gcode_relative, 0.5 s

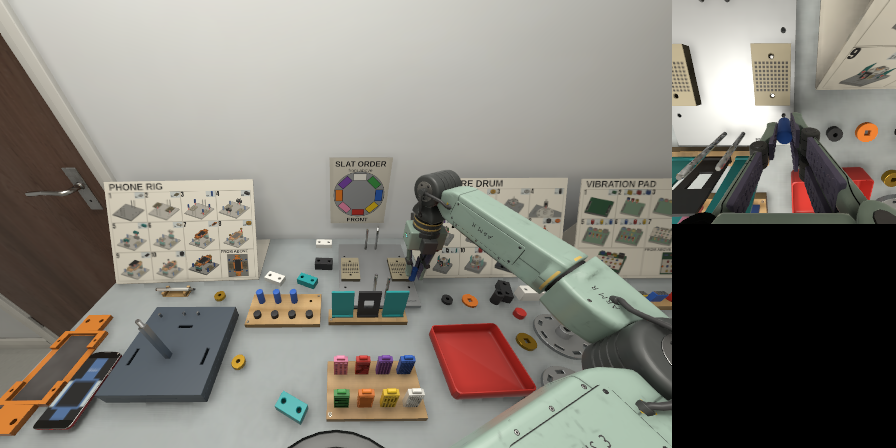R 679 -211 87, 0 0 -100, -1 -100 0, 16. Base. Head 0 36. Camera 244 0 557, 81 0 -59, 0 -100 0

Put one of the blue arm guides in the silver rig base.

G91 G1 X-0.1 Y0.3 Z-6.3 A0.0 B0.0 C0.0 S9.4
